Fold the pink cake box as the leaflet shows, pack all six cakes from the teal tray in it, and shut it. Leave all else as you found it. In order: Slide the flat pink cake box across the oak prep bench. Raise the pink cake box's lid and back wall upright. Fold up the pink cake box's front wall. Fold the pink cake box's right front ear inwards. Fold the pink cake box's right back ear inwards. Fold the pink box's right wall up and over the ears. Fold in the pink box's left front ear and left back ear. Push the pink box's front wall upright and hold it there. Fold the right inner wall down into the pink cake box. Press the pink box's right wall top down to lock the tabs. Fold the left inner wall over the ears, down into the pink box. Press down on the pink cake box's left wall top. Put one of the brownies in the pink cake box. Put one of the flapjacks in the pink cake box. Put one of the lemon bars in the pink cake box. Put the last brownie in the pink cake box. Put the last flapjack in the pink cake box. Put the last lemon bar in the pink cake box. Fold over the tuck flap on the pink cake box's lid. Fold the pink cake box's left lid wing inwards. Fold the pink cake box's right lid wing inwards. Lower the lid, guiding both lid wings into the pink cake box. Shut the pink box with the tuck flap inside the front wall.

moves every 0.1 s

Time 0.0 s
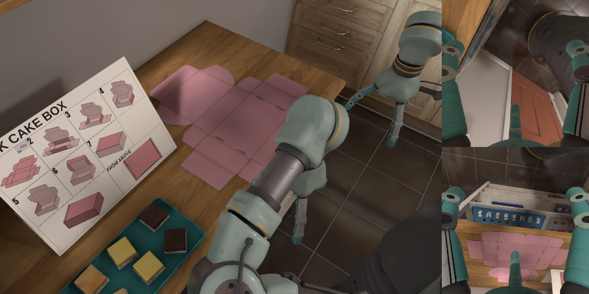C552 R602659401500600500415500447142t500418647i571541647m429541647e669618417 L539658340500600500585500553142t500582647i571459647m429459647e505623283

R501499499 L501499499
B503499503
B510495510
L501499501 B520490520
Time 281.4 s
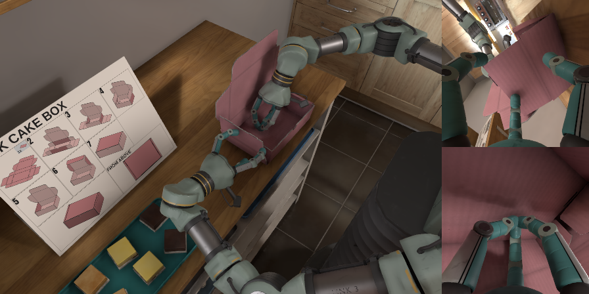C552 R534702431471590469439457434000t500498645i503507647m493504647e620643464 L518681392568511573493599492086t500551647i544475647m456475646e526679296

L489499521499498501500
L493498520498497502500
L499497519497496503500m498499501
L505495518496495504500
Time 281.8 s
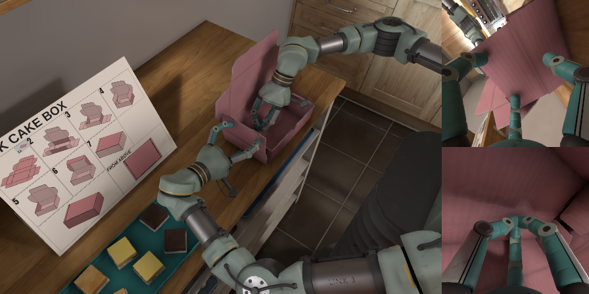C552 R534702431471590469439457434000t500498645i503507647m493504647e620643464 L516681397566513574492599490087t500551647i544475647m455474646e525677302

L510495517495495505500
L512496517493497506500
L512496517491498508500
L512496516489499509500
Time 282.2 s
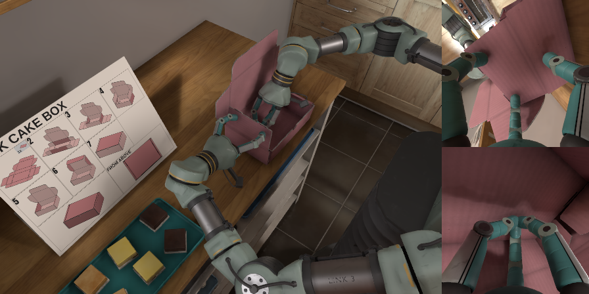C552 R534702431470590469439457434000t500498645i503507647m493504647e620643464 L519680404562524575485597481087t500551647i544475647m454474647e524676303

L512496514489499509500m501500500
L511497512489500509500
L510497511489500510500
L509498509488501510500
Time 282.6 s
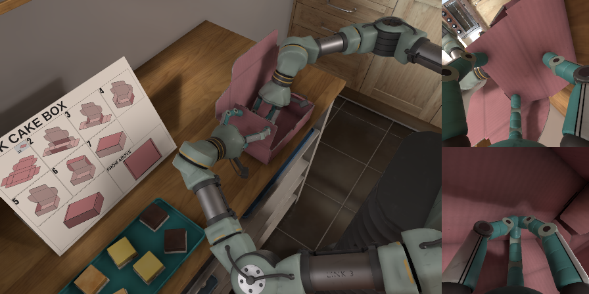C552 R534702431471590469439457434000t500498645i503507647m493504647e620643464 L522680407559537572477593471087t500551647i544475647m454475647e522671305

L508499508488500510500
L507501508488500510500
L507502507488500510500
L506502506488501510500
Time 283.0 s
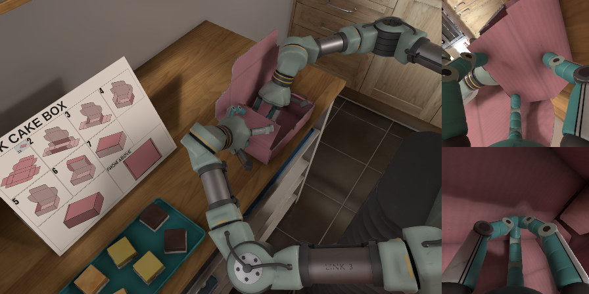C552 R534702431471590469439457434000t500498645i503507647m493504647e620643464 L524681409553554565466584458087t500551647i544475647m455474647e520665308

L506502506488501509500i501500500
L505503506488501509500m501499500
L506504506489500509500
L506504506489500510500
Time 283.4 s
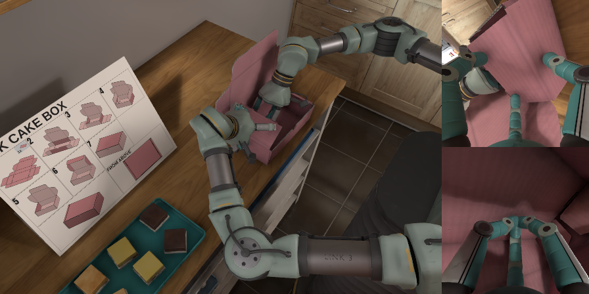C552 R534702431470590469439457434000t500498645i503507647m493504647e620643464 L525682411547567558458574448087t500551647i545475647m455474647e518659312

L505504504490500508500
hold
L502501501i500499500
hold
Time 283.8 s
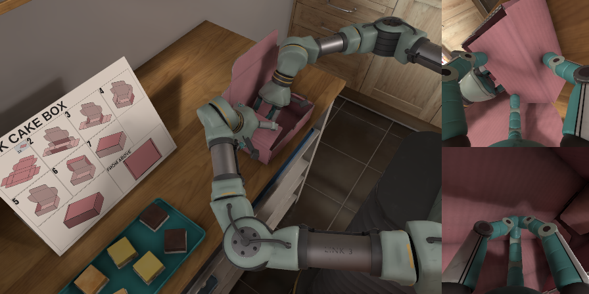C552 R534702431470590469439457434000t500498645i503507647m493504647e620643464 L526683412543573553454568443087t500551647i544474646m456473647e518656314

hold
hold
L503502502497501503500m500501500
L505504504494501505500
L506506505491500507500
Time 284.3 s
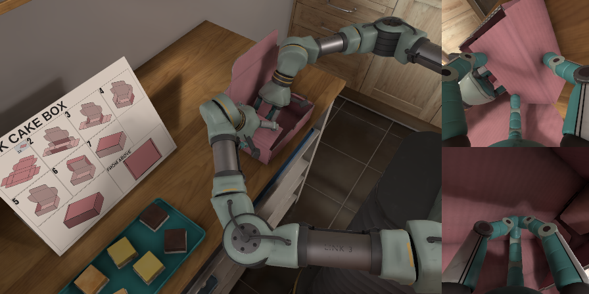C552 R534702431470590469439457434000t500498645i503507647m493504647e620643464 L526684412541577550452564441087t500551647i544474646m455474646e518654316

L506507505491500508500
L505508504491500507500t500501499
L504509503492500507500
L502511502493500506500
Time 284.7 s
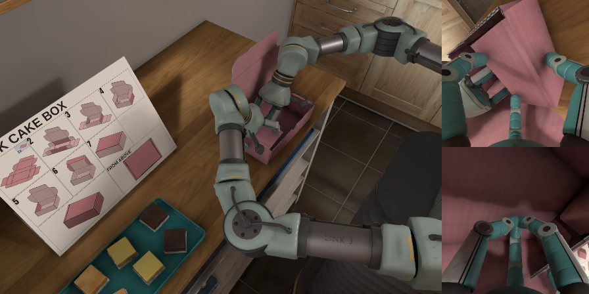C552 R534702431470590469439457434000t500498645i503507647m493504647e620643464 L527687413534584542447554435088t500552646i544474646m455474646e518651320

L501510501494500505500t500499500
L501508500
Li501501500
hold
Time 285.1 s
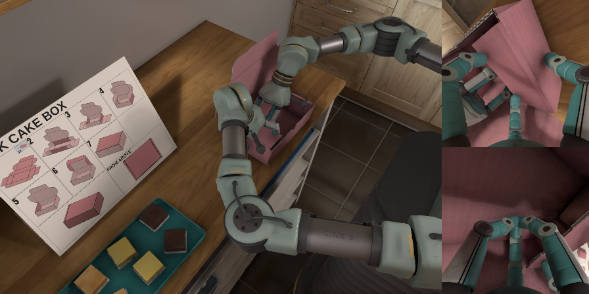C552 R534702431470590469439457434000t500498645i503507647m493504647e620643464 L527689413531587539445550433088t500552646i544474646m455474646e518650322

hold
hold
L500503500495500504500t500491500i493505500m507505500
L499506501491500508500t500495500i494504500m506504500
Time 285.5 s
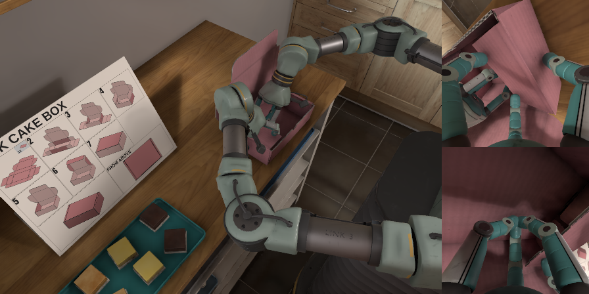C552 R534702431470590469439457434000t500498645i503507647m493504647e620643464 L527690413530588536445547431083t500549646i543475646m457475646e518649322

L497507502487500511500t500490499i487508498m513508498
L496507502486500511500t500497500i495504500m505503500
L496505502490500509500t500493499i493505499m507505499
L498503500494500505500t500493500i494504500m506504500
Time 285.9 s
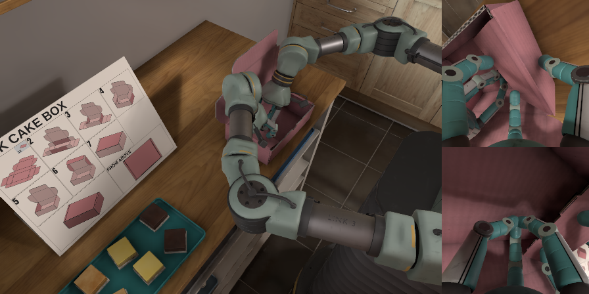C552 R534702431470590468439457434000t500498645i503507647m493505647e620643464 L526692414520595524440532426068t500543646i536479646m465479646e519644329

Lt500492499i492505499m507505499
Lt500492499i491506499m508506499
Lt500491499i491507498m509506498
Lt500489499i491507498m509506498
